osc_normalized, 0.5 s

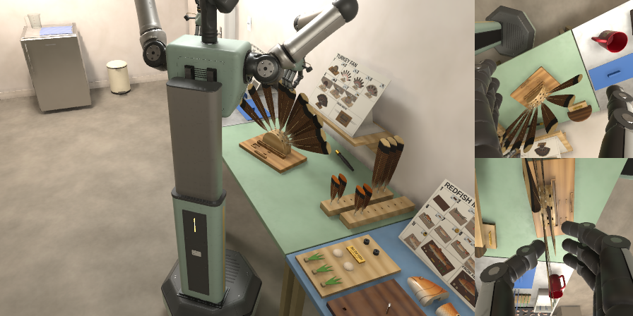R 416 -279 417, -3 13 -99, -83 55 9, 20, tips 0 -20 145, 23 18 146, 0 18 147, -23 18 147. L 479 199 563, 0 0 -100, 99 16 0, 126, tips 0 76 145, 23 -74 147, 0 -74 147, -23 -74 147. Base. Camera -1320 -554 1120, 80 25 -54, 31 -95 1

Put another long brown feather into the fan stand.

[-0.160, -0.343, 0.138, 0.066, -0.073, -0.065, 0.68, 0.000, 0.000, 0.000, 0.000, 0.000, 0.000, 0.000, 0.000, 0.000, 0.000, 0.000, 0.000, 0.001, 0.005, -0.001, 0.000, 0.000, 0.000, -1.00, 0.000, 0.000, 0.000, 0.000, 0.000, 0.000, 0.000, 0.000, 0.000, 0.000, 0.000, 0.000, 0.000, 0.000, 0.000]
